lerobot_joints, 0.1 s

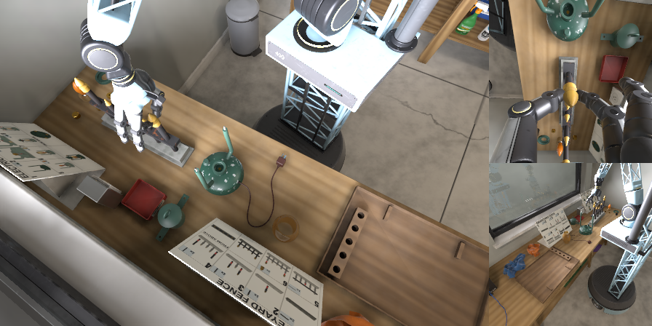R joints 11 24 -14 117 12 39 -46, 592 -212 280, 3 2 -100, 97 22 4, 15, tips 0 -21 175, 30 96 176, 0 17 177, -30 96 176. Torso joints 605. Base. Camera 681 312 974, -22 -28 -93, -68 73 -6
{"j1.pos": 11.3, "j2.pos": 24.2, "j3.pos": -13.6, "j4.pos": 116.8, "j5.pos": 12.0, "j6.pos": 39.0, "j7.pos": -45.9, "grip.pos": 10, "thumb_x.pos": 0.0, "thumb_y.pos": -21.3, "thumb_z.pos": 175.0, "index_x.pos": 30.3, "index_y.pos": 95.6, "index_z.pos": 175.8, "middle_x.pos": 0.0, "middle_y.pos": 17.1, "middle_z.pos": 177.3, "ring_x.pos": -30.3, "ring_y.pos": 95.7, "ring_z.pos": 176.0, "t1.pos": 604.6, "forward.pos": 0.0, "left.pos": 0.0, "turn_left.pos": 0.0}

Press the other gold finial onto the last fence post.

{"j1.pos": 11.3, "j2.pos": 24.3, "j3.pos": -13.5, "j4.pos": 116.9, "j5.pos": 12.1, "j6.pos": 38.7, "j7.pos": -46.0, "grip.pos": 0, "thumb_x.pos": 0.0, "thumb_y.pos": 2.6, "thumb_z.pos": 164.0, "index_x.pos": 30.3, "index_y.pos": 95.6, "index_z.pos": 175.9, "middle_x.pos": 0.0, "middle_y.pos": -19.6, "middle_z.pos": 157.4, "ring_x.pos": -30.3, "ring_y.pos": 96.5, "ring_z.pos": 175.8, "t1.pos": 604.7, "forward.pos": 0.0, "left.pos": 0.0, "turn_left.pos": 0.0}
